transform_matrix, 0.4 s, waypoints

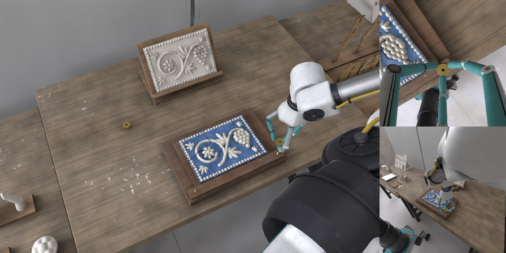R 242 -474 99, 0 0 -100, -99 -15 0, 22, tips 0 -17 199, 15 9 199, -15 9 199. Base. Camera 51 97 997, 40 -37 -84, -68 -73 0
matrix: 0.153 -0.988 0.004 0.242 -0.988 -0.153 0.000 -0.474 0.001 -0.004 -1.000 0.099; gripper: 0.022; thumb: 0.000 -0.017 0.199; index: 0.015 0.009 0.199; middle: -0.015 0.009 0.199
base: 0.000 0.000 0.000

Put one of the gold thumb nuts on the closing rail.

matrix: 0.153 -0.988 0.002 0.231 -0.988 -0.153 0.003 -0.468 -0.003 -0.002 -1.000 0.099; gripper: 0.007; thumb: 0.000 -0.008 0.196; index: 0.003 0.001 0.194; middle: -0.003 0.003 0.195
